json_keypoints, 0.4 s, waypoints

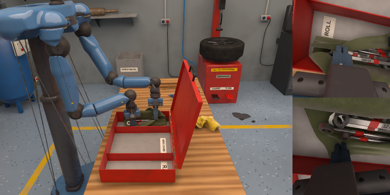R 399 -99 23, 1 1 -100, 95 32 2, 2. L 544 -49 63, 0 -40 -92, -100 0 0, 2. Base. Camera 547 -1281 834, -4 89 -45, 100 3 -4
{"right": {"points": [397.7, -99.9, 142.9, 388.8, -102.5, 22.7, 409.9, -95.2, 23.1]}, "left": {"points": [544.2, -1.6, 172.9, 533.0, -49.1, 62.7, 555.1, -49.1, 62.6]}, "base": [0.0, 0.0, 0.000]}

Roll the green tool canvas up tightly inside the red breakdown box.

{"right": {"points": [387.8, -96.6, 162.9, 387.0, -97.9, 42.5, 406.5, -93.5, 44.0]}, "left": {"points": [543.6, -21.1, 184.2, 533.7, -59.3, 70.5, 553.9, -59.3, 70.5]}, "base": [-0.1, 0.5, 0.000]}
